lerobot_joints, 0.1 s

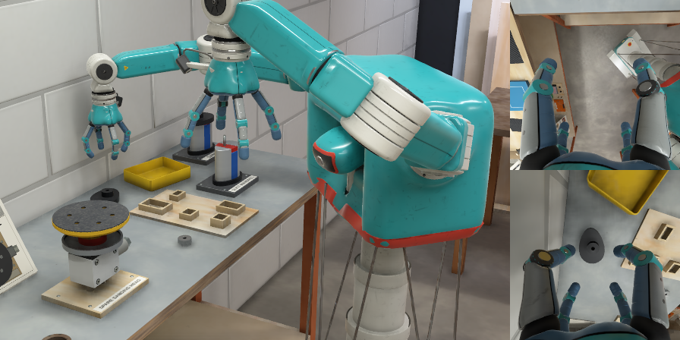R joints 73 68 -72 58 -84 85 79, 546 -508 137, -1 1 -100, -28 96 1, 74, tips 0 -45 123, 43 0 123, 0 43 123, -43 0 123. L joints 103 68 -59 94 -65 115 -34, 418 276 418, 0 0 -100, 0 -100 0, 126, tips 0 73 123, 73 0 123, 0 -73 123, -73 0 123. Torso joints 453. Base. Camera 700 1380 801, -26 -90 -36, -96 28 1
{"right_j1.pos": 73.0, "right_j2.pos": 67.6, "right_j3.pos": -72.2, "right_j4.pos": 58.0, "right_j5.pos": -84.0, "right_j6.pos": 85.5, "right_j7.pos": 79.0, "right_grip.pos": 59, "right_thumb_x.pos": 0.0, "right_thumb_y.pos": -44.6, "right_thumb_z.pos": 123.1, "right_index_x.pos": 42.9, "right_index_y.pos": 0.0, "right_index_z.pos": 123.4, "right_middle_x.pos": 0.0, "right_middle_y.pos": 42.7, "right_middle_z.pos": 123.4, "right_ring_x.pos": -43.2, "right_ring_y.pos": 0.0, "right_ring_z.pos": 123.4, "left_j1.pos": 103.5, "left_j2.pos": 68.5, "left_j3.pos": -59.4, "left_j4.pos": 93.8, "left_j5.pos": -64.8, "left_j6.pos": 115.2, "left_j7.pos": -33.7, "left_grip.pos": 100, "left_thumb_x.pos": 0.0, "left_thumb_y.pos": 72.7, "left_thumb_z.pos": 123.1, "left_index_x.pos": 72.8, "left_index_y.pos": 0.0, "left_index_z.pos": 123.1, "left_middle_x.pos": 0.0, "left_middle_y.pos": -72.8, "left_middle_z.pos": 123.1, "left_ring_x.pos": -72.8, "left_ring_y.pos": 0.0, "left_ring_z.pos": 123.1, "t1.pos": 453.1, "forward.pos": 0.0, "left.pos": 0.0, "turn_left.pos": 0.0}

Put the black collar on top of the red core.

{"right_j1.pos": 70.6, "right_j2.pos": 63.2, "right_j3.pos": -72.9, "right_j4.pos": 52.6, "right_j5.pos": -85.1, "right_j6.pos": 81.8, "right_j7.pos": 78.2, "right_grip.pos": 40, "right_thumb_x.pos": 0.0, "right_thumb_y.pos": -37.7, "right_thumb_z.pos": 122.1, "right_index_x.pos": 29.6, "right_index_y.pos": 0.0, "right_index_z.pos": 120.3, "right_middle_x.pos": 0.0, "right_middle_y.pos": 29.8, "right_middle_z.pos": 120.4, "right_ring_x.pos": -29.9, "right_ring_y.pos": 0.0, "right_ring_z.pos": 120.3, "left_j1.pos": 103.5, "left_j2.pos": 68.4, "left_j3.pos": -59.4, "left_j4.pos": 93.8, "left_j5.pos": -64.7, "left_j6.pos": 115.3, "left_j7.pos": -33.7, "left_grip.pos": 100, "left_thumb_x.pos": 0.0, "left_thumb_y.pos": 72.7, "left_thumb_z.pos": 123.1, "left_index_x.pos": 72.8, "left_index_y.pos": 0.0, "left_index_z.pos": 123.1, "left_middle_x.pos": 0.0, "left_middle_y.pos": -72.8, "left_middle_z.pos": 123.1, "left_ring_x.pos": -72.8, "left_ring_y.pos": 0.0, "left_ring_z.pos": 123.1, "t1.pos": 453.0, "forward.pos": 0.1, "left.pos": 0.0, "turn_left.pos": 0.0}
